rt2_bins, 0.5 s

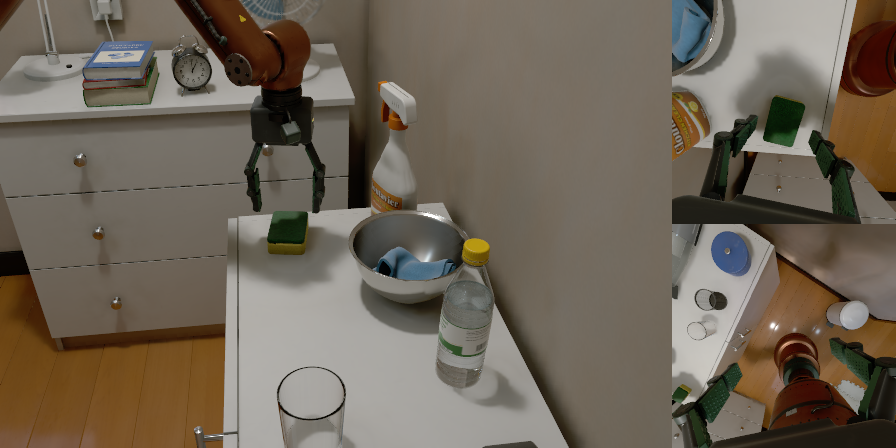R 510 6 401, 0 0 -100, 0 -100 0, 138. L 272 677 84, 0 0 -100, -82 -57 0, 89. Camera 909 -11 656, -51 66 -55, 79 61 0

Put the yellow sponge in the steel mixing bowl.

0 128 128 128 128 128 128 0 126 132 104 128 128 128 95
